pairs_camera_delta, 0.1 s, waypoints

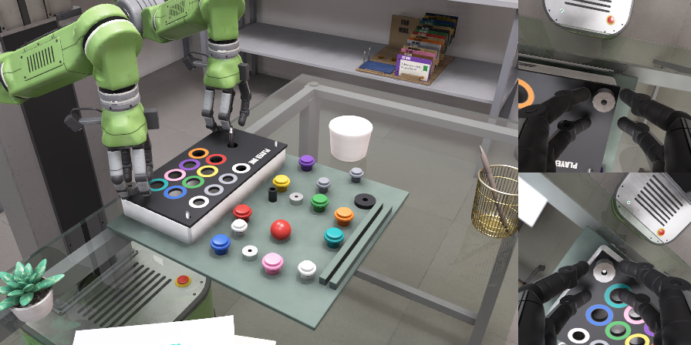R -210 17 851, 2 84 55, -11 -54 83, 31, tips 19 -24 146, 18 23 147, -18 24 146, -18 -24 146. L -64 -103 1033, 2 83 55, 42 -51 75, 31, tips 19 23 146, 18 -23 146, -18 -23 146, -18 23 146. Base. Camera 551, -2 -84 -55

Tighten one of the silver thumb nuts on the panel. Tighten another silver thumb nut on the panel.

R: position x=-4 y=-5 z=+11 rotation rx=-1.2 ry=-45.8 rz=-30.0 thumb thumb_x=+0 thumb_y=+0 thumb_z=+1 index index_x=+0 index_y=+0 index_z=+0 middle middle_x=+0 middle_y=+0 middle_z=+0 ring ring_x=+0 ring_y=+0 ring_z=+0 | L: position x=+2 y=-8 z=+12 rotation rx=-1.2 ry=-45.9 rz=-30.0 grip=-1 index index_x=+0 index_y=+0 index_z=+0 middle middle_x=+0 middle_y=+0 middle_z=+0 ring ring_x=+0 ring_y=+0 ring_z=+0 | base forward=+0 left=+0 turn_left=+0.0
